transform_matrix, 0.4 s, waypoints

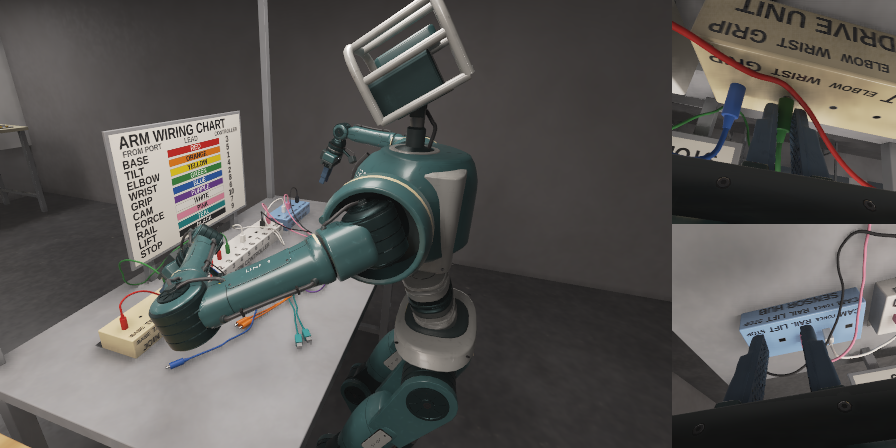R 446 -581 193, 34 0 -94, 0 100 0, 30. L 587 144 77, 65 0 -76, -1 100 0, 13. Base. Camera -63 753 598, 30 -87 -39, -94 -33 3
right matrix: -0.939 0.001 0.345 0.446 0.002 1.000 0.002 -0.581 -0.345 0.003 -0.939 0.193; gripper: 0.030
left matrix: -0.764 -0.009 0.646 0.587 -0.009 1.000 0.004 0.144 -0.646 -0.002 -0.764 0.077; gripper: 0.013
base: 0.000 0.000 0.000

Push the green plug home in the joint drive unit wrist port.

right matrix: -0.939 0.000 0.345 0.446 0.000 1.000 0.001 -0.581 -0.345 0.001 -0.939 0.193
left matrix: -0.764 -0.009 0.645 0.587 -0.009 1.000 0.003 0.143 -0.645 -0.004 -0.764 0.066; gripper: 0.000
